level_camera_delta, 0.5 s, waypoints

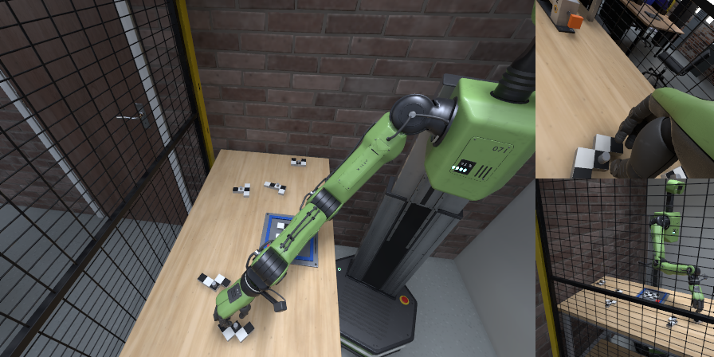R -90 732 236, 0 100 1, -95 0 -32, 21, tips 15 29 125, 24 65 126, 7 66 126, -10 40 66. Base. Camera 803, 0 67 74, 100 0 0

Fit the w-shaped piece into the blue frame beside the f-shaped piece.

R497500492500497501500t500500500m500500500r500500500 B500500500
